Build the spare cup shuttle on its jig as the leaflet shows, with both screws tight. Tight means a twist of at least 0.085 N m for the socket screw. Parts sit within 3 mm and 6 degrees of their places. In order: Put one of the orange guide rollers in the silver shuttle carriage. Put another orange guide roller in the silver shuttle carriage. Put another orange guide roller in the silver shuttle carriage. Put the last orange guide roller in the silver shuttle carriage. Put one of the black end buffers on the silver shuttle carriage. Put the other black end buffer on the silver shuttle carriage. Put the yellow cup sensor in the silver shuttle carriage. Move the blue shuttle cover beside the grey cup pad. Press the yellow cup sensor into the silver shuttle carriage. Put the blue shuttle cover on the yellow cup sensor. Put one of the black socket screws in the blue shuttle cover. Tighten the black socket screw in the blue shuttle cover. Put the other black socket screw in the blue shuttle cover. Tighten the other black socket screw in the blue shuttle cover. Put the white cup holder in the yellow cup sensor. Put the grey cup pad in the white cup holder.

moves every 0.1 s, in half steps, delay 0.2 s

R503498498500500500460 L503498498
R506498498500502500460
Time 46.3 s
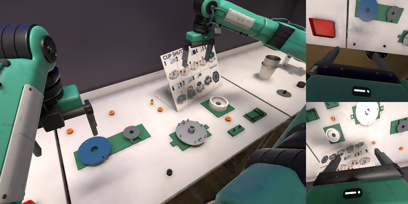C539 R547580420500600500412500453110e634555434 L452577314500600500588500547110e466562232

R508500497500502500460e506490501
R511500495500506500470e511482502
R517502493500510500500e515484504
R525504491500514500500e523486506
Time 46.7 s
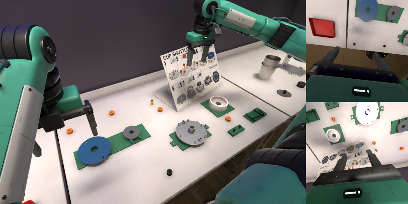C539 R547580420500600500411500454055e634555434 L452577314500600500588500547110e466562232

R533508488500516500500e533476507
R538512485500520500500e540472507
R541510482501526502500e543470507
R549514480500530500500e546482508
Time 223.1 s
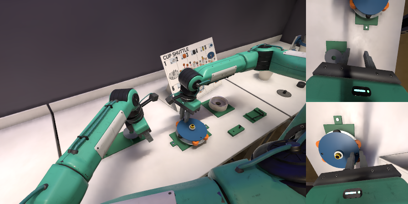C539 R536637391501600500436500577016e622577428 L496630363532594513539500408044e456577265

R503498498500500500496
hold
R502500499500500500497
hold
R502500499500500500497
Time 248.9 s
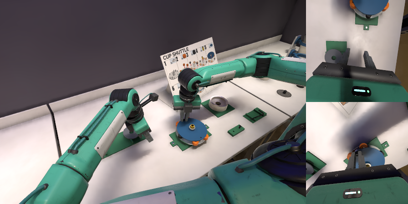C539 R536637391501600500600499504009e622585426 L496630363532594513539500408044e456576265

R502498499500580500500
R502498499500570500500
R503498501501542502500
hold
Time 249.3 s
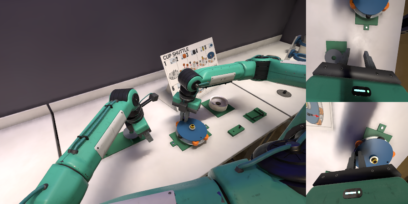C539 R536637391502600500580499440009e622589425 L496630363532594513539500408044e456576265

hold
R502498499500500500507
hold
hold
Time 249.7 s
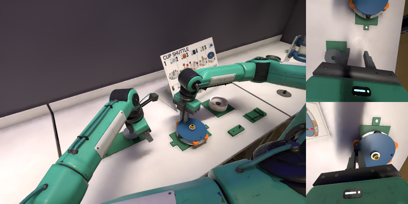C539 R536637391501600500568499427009e622590424 L496630363532594513539500408044e456576265

R504498499
hold
hold
hold
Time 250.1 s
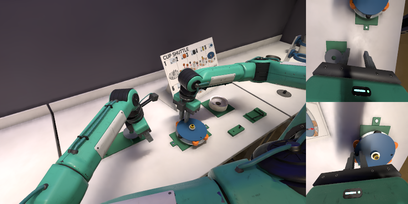C539 R536637391501600500568499426016e622590424 L496630363532594513539500408044e456577265

R502498499500486500500
R502498499500440500500
R502498499498398501500
R503498498497380499500
R503498498497378499500
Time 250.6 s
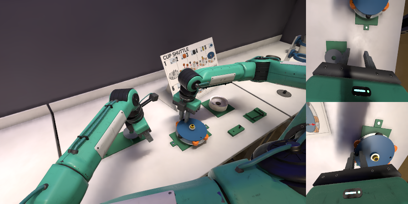C539 R536637391501600500574499433016e622589425 L496630363532594513539500408044e456577265

R502498499498378501500
R503498501498378501500
R502498499498378501500
R503498498499378498500
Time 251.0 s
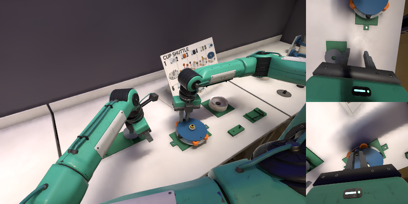C539 R536637391501600500597499524016e622583426 L496630363532594513539500408044e456576265

R502498499499378498500
R503498501497378499500
R503498501498378501500
R504496499498378501500
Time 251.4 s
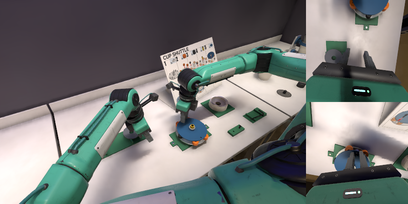C539 R536637391502600500541499591016e621578427 L496630363532594513539500408044e456576265

R503498498497378499500
R502498499497394499500
R502498499498438501500
R503498501500480500500
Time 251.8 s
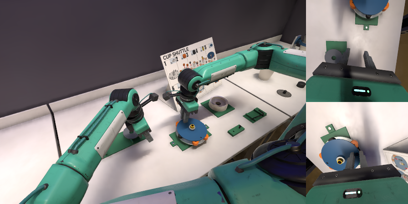C539 R537637391502600500455500589016e621574428 L496630363532594513539500408044e456576265

R503498501
hold
hold
R503498498500500500496
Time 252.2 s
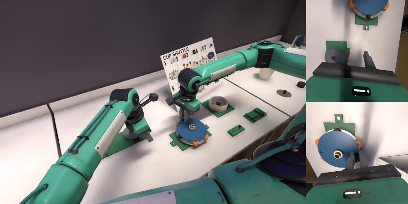C539 R536637391502600501432501573016e620573428 L496630363532594513539500408044e456576265

hold
R503498498500500500497
hold
R502498499500500500497
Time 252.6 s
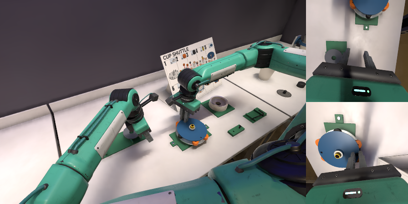C539 R536637391502600501432501573010e620573428 L496630363532594513539500408044e456576265

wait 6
R502498499501510502500
R502498499501540502500
R504498499501568502500
R504498499501578502500
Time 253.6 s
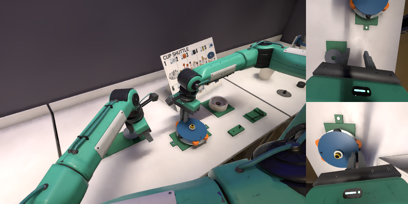C539 R536637391502600501434501575009e620573428 L496630363532594513539500408044e456576265

R503498501501580502500
R502498499500582500500
R502498499500582500500
R502498499503580501500
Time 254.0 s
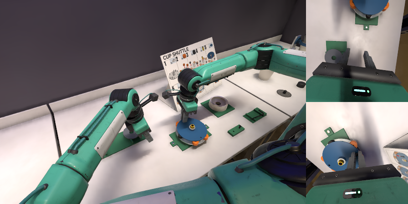C539 R536637391502600500482500598009e621575428 L496630363532594513539500408044e456576265

R503498501503580501500
R503498501501580502500
R503498501501582502500
R503498501503582501500
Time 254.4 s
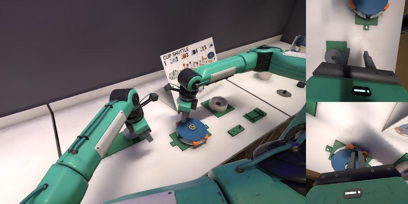C539 R536637391502600500540499592009e621578427 L496630363532594513539500408044e456576265

R503498501502582499500
R502498499500582500500
R502498499503580501500
R502498499503580501500
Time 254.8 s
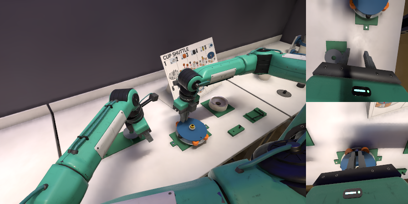C539 R536637391501600500581499559009e622581427 L496630363532594513539500408044e456577265

R502498499501580502500
R502498499501580502500
R502498499503582501500
R503498498502582499500
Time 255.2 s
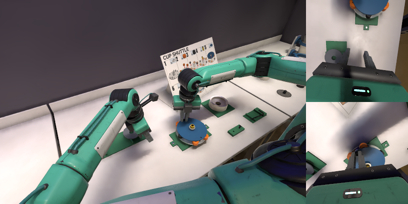C539 R536637391501600500600499496009e622584426 L496630363532594513539500408044e456577265

R503498498500580500500
R503498498501570502500
R503498498501542502500
hold
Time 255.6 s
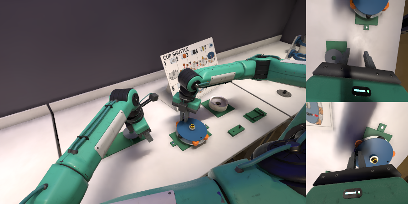C539 R536637391501600500584499446009e622588425 L496630363532594513539500408044e456577265

hold
R502498499500500500508
hold
hold
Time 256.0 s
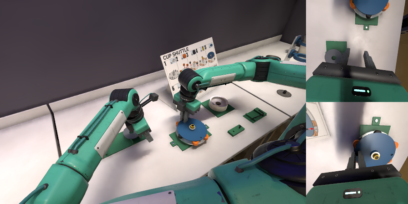C539 R536637391501600501568500426009e622589425 L496630363532594513539500408044e456576265

hold
R504498499500484500500
R504498499500440500500
R503498501498400501500
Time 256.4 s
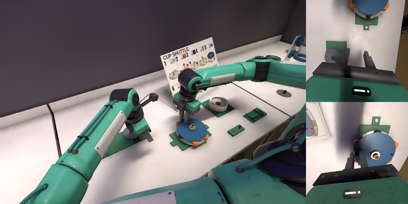C539 R536637391501600501568500427017e622589424 L496630363532594513539500408044e456576265

R500498500497382499500
R502498499497378499500
R503498498498378501500
R504498499498378501500
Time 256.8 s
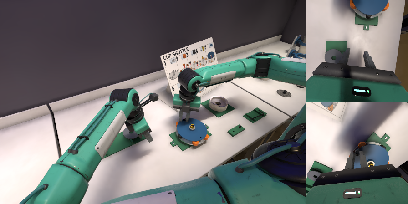C539 R536637391501600500600499490017e622585426 L496630363532594513539500408044e456577265

R503498501498378501500
R502498499500378500500
R502498499499378498500
R502498499497378499500
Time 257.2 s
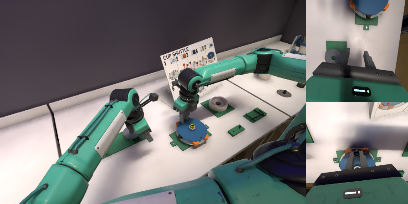C539 R536637391501600500570500572017e622580427 L496630363532594513539500408044e456577265

R503496501497378499500
R504498499498378501500
R503498498498378501500
R503498501497392499500
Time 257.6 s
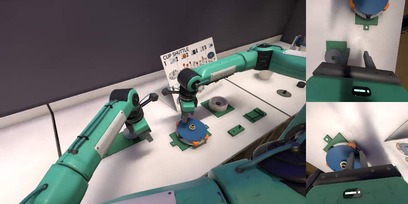C539 R536637391502600500487500599017e621576428 L496630363532594513539500408044e456577265

R503498501499438498500
R502498499500480500500
hold
hold
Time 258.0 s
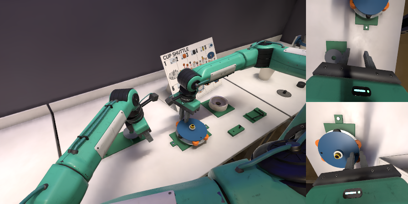C539 R536637391503600500433502574017e620573428 L496630363532594513539500408044e456576265

hold
R504498499500500500496
hold
R502498499500500500496
R502498499500500500497
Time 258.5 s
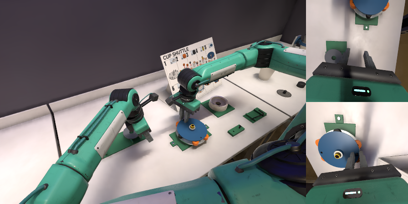C539 R536637391502600500432501573013e620573428 L496630363532594513539500408044e456576265

R502498499500500500497
hold
hold
R503498501501500502497
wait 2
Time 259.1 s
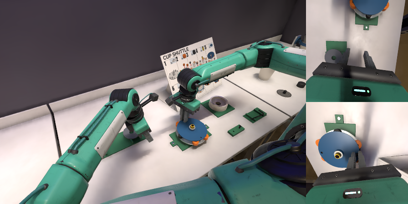C539 R536637391503600500432502573010e620573428 L496630363532594513539500408044e456576265

hold
hold
R503498498500510500500
R503498498500540500500
R503500498500568500500
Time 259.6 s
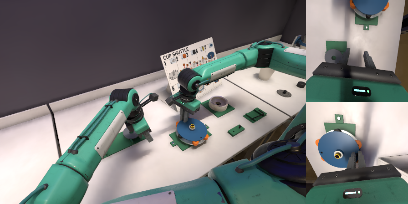C539 R536637391502600500433501574009e620573428 L496630363532594513539500408044e456577265

R502500499501580502500
R503498498501580502500
R503498498501582502500
R502498499502582499500
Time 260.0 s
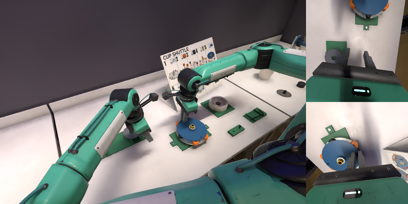C539 R536637391502600500475501597009e621574428 L496630363532594513539500408044e456576265

R502498499502580499500
R502498499503580501500
R503498498501580502500
R503498498501580502500
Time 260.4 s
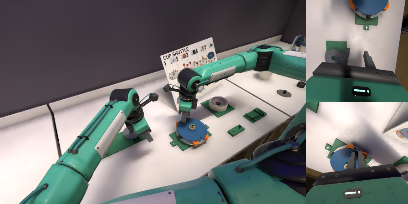C539 R536637391502600500534500594009e621577427 L496630363532594513539500408044e456576265

R503498501501580502500
R503498501502582499500
R502498499502582499500
R502498499501582502500
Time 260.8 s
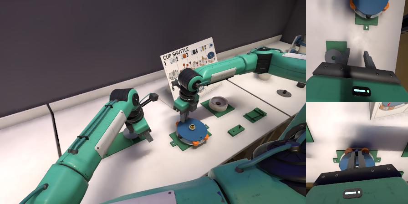C539 R536637391501600500576500565009e622580427 L496630363532594513539500408044e456576265

R503498498501580502500
R504498499500580500500
R503498498502582499500
R502498499503582501500
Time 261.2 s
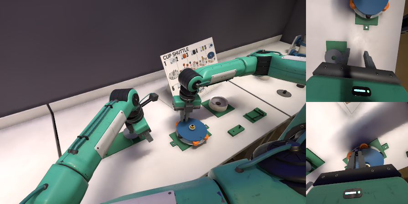C539 R536637391501600500599499510009e622583427 L496630363532594513539500408044e456576265

R502498499501580502500
R502498499501580502500
R502498499500572500500
R502498499500542500500
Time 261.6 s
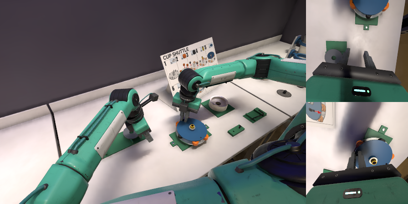C539 R536637391501600501588500452009e622586426 L496630363532594513539500408044e456576265

hold
hold
R502498499500500500508
hold
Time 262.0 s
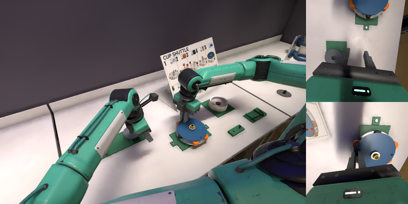C539 R536637391501600501567500426009e622589425 L496630363532594513539500408044e456576265

hold
hold
R504498499500484500500
R504498499500440500500
R504498499498400501500
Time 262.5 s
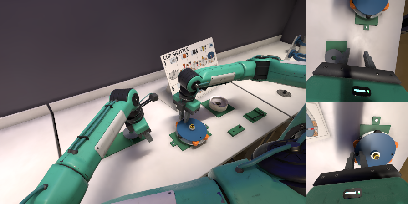C539 R536637391501600500567500426017e622589425 L496630363532594513539500408044e456577265

R503498501497382499500
R502498499497378499500
R502498499498378501500
R503498498498378501500
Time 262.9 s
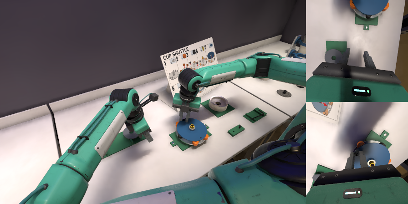C539 R536637391501600500598499479017e622585426 L496630363532594513539500408044e456577265

R504498499500378500500
R503498501498378501500
R502498499497378499500
R503498498499378498500
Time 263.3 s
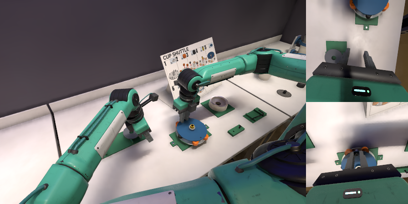C539 R536637391501600500577499563017e622580427 L496630363532594513539500408044e456577265

R503496498498378501500
R504498499498378501500
R503498501497378499500
R500498500499394498500
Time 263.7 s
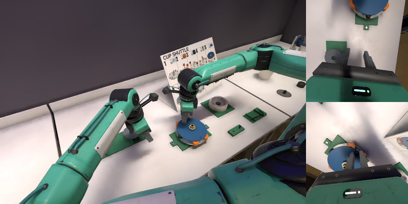C539 R536637391502600500499500600017e621575428 L496630363532594513539500408044e456576265

R502498499500438500500
hold
hold
R503498501500500500500
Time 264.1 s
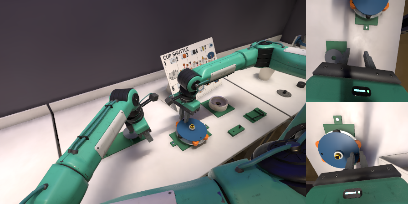C539 R536637391502600501435501576017e620572428 L496630363532594513539500408044e456576265

hold
hold
R502498499500500500496
hold
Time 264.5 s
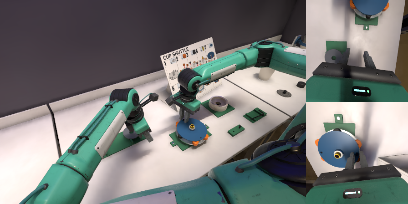C539 R536637391502600501433501574017e620572428 L496630363532594513539500408044e456576265

R503498498500500500496
R503498498500500500497
R502498499500500500497
hold
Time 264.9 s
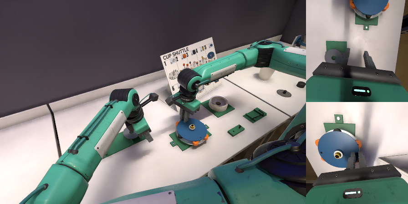C539 R536637391502600501433501574011e620572428 L496630363532594513539500408044e456576265

hold
R503498501498500501497
hold
hold
hold
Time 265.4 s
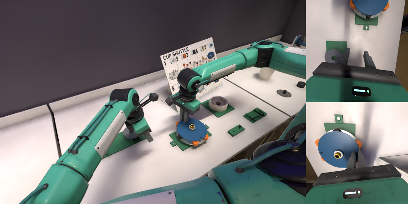C539 R536637391502600500433501574009e620573428 L496630363532594513539500408044e456576265

R503498498501510502500
R503498498503540501500
R503498498502568499500
R502498499500580500500
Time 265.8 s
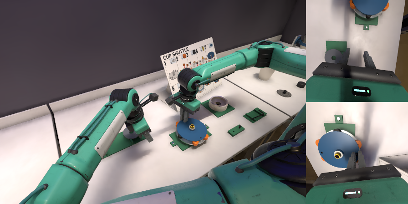C539 R536637391502600500435501576009e620573428 L496630363532594513539500408044e456576265

R502498499501580502500
R504498499501580502500
R504498499503580501500
R503498501503582501500
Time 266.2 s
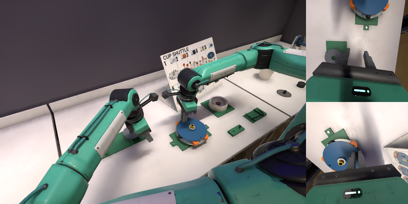C539 R536637391502600500476501597009e621575428 L496630363532594513539500408044e456577265

R502498499501582502500
R502498499501582502500
R502498499500580500500
R502498499502580499500
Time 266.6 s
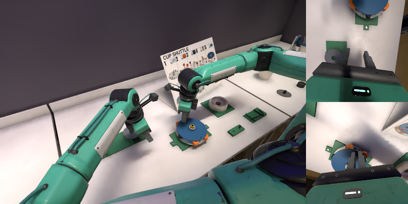C539 R536637391501600500541500591009e621577428 L496630363532594513539500408044e456577265

R502498499503582501500
R502498499503582501500
R503498498501580502500
R503498498501580502500
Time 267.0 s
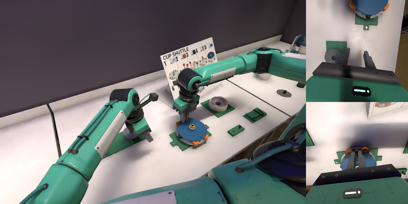C539 R536637391501600500586499552009e621580427 L496630363532594513539500408044e456577265

R504498499500580500500
R503498498500580500500
R502498499500582500500
R502498499503582501500
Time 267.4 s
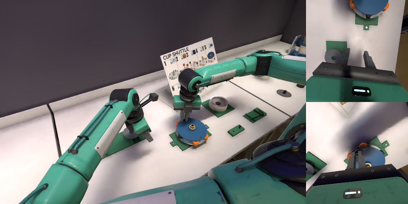C539 R536637391501600500600499495009e622583426 L496630363532594513539500408044e456576265

R502498499503580501500
R502498499500570500500
R502498499500540500500
R503498501500514500500
